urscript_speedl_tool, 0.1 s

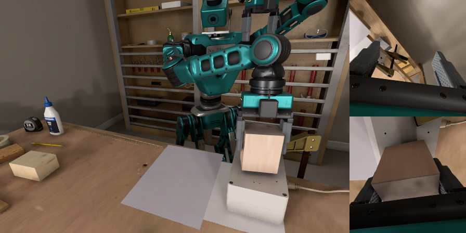R 184 247 386, -3 99 -13, 97 0 -23, 81. L 289 24 727, 0 100 0, 94 0 33, 94. Camera 1250, -2 39 92, 100 6 0

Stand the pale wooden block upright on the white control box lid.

speedl(in_tool([0.003, 0.005, 0.026, 0.00, 0.00, 0.00]), a=5) # right
rq_move(63) # right
speedl(in_tool([0.000, 0.000, 0.000, 0.00, 0.00, 0.00]), a=5) # left
rq_move(0) # left
